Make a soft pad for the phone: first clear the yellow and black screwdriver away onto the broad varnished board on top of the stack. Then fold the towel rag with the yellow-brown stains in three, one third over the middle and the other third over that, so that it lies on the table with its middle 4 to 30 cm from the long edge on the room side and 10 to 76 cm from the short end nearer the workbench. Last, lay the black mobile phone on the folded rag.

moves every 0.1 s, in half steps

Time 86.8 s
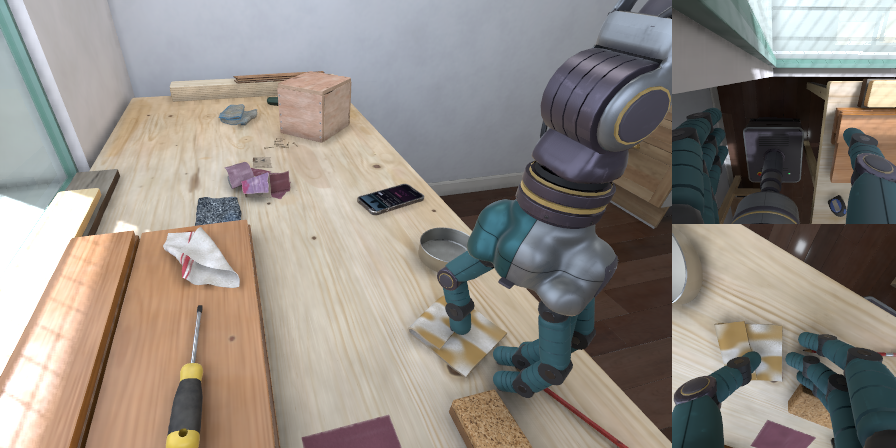C535 R561611336499600501566501425041t500445732i537536735m500515735r463535735e617427337 L434560174501600500476500597202t500620732i537383734m500383734r463383734e512397148

R504508499
R504506499
hold
R503504497
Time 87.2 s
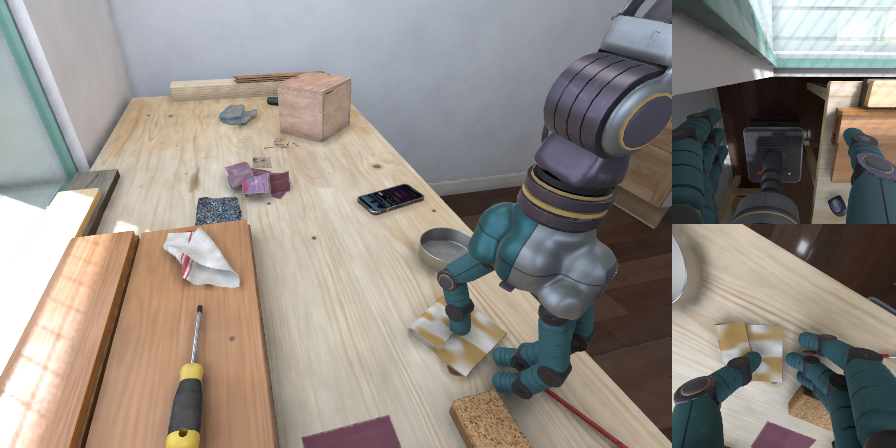C535 R560612336498600502566502425041t500446732i537536735m500515735r463535735e618429337 L434560173501600500476500597202t500620732i537383734m500383734r463383734e512397148

hold
Rr500501500
Rr500502500
hold
R504502499r500502500
R504500499i500500501r500502500
Rr500501500
Rr500499500
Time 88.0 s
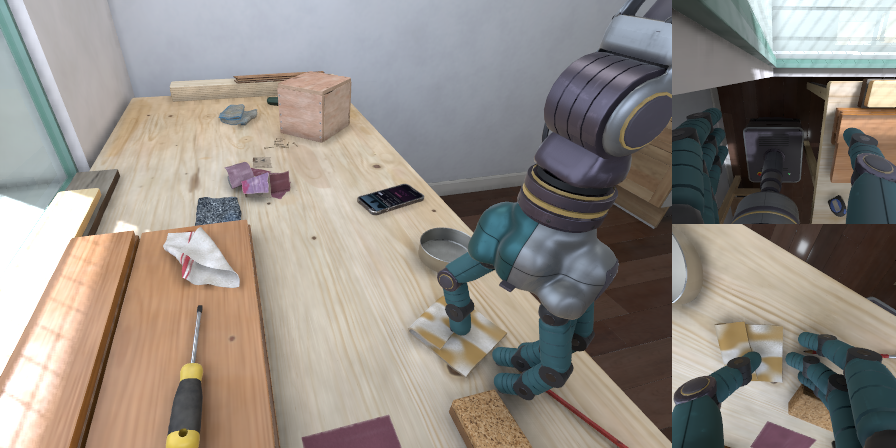C535 R561612336498600502566502425041t500446732i537536735m500515735r463538735e618429337 L434560174501600500476500597202t500620732i537383734m500383734r463383734e512397148

Ri500501500
R503502497
Rt500515500i500501499r500499500
hold
